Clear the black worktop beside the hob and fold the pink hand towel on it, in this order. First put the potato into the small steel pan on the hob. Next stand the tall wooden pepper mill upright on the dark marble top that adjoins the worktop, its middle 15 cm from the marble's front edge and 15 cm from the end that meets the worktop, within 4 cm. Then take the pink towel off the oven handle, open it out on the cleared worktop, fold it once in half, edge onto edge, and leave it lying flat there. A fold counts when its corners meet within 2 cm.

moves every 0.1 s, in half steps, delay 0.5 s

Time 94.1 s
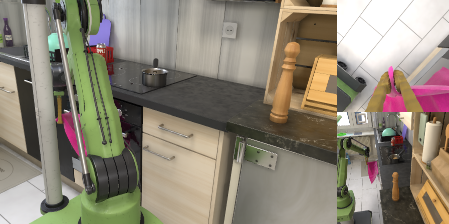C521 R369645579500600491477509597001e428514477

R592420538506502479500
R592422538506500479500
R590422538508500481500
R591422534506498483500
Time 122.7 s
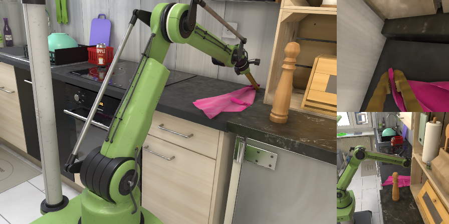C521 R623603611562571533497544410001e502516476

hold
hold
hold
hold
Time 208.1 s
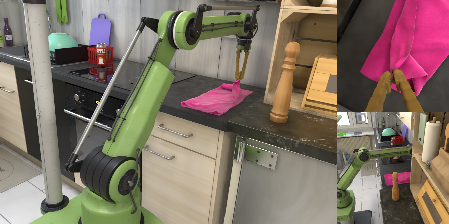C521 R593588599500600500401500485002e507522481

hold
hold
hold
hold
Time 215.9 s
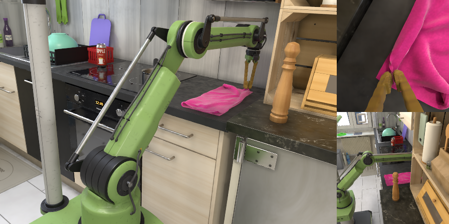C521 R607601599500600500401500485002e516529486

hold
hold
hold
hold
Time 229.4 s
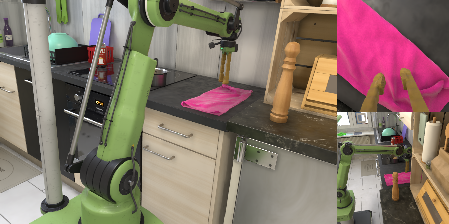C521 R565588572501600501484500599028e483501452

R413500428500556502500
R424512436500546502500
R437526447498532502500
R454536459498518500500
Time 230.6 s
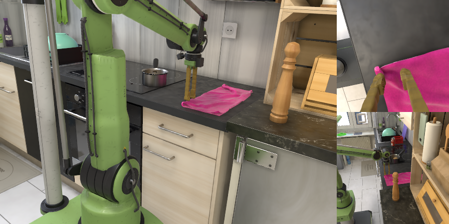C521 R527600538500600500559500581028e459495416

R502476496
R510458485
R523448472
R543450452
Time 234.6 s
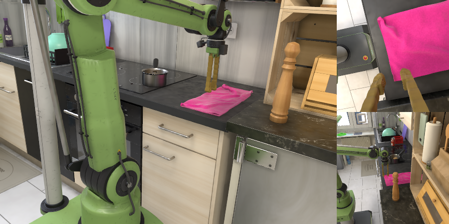C521 R545580518500600500559500581028e452496408

R490458519509484489540
R483434530512476485540
R482420538516470482540
R479410542518464478540
R477406542521464476540
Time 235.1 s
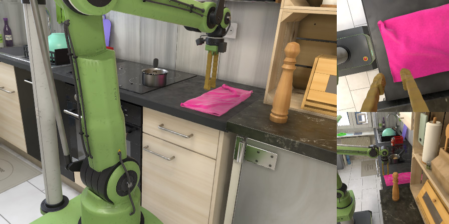C521 R545579519500600500559500581028e451496407

R477412544518466478540
R478420538516470480533
R485440529514476485500
R490460517511484491500
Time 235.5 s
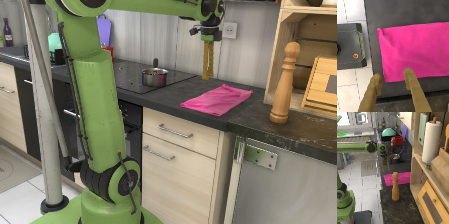C521 R541565526511599511542486590049e447497400

R495480510507492495500
R496492502
hold
hold
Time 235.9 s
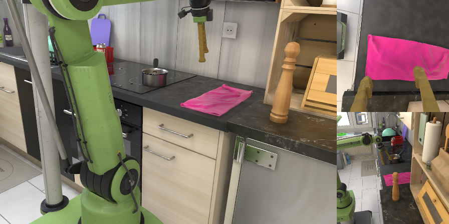C521 R537547535521594526517471594085e446499394

hold
hold
hold
hold
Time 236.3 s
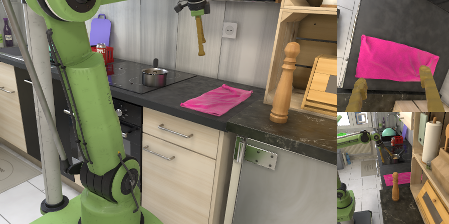C521 R536544536522593530511467594095e445499393

hold
hold
hold
hold
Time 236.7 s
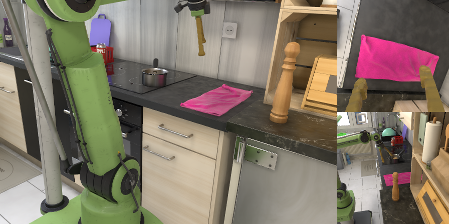C521 R536544536522593530511467594095e445499393

hold
hold
hold
hold
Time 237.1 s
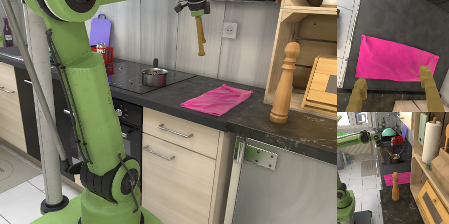C521 R536544536522593530511467594095e445499393

done
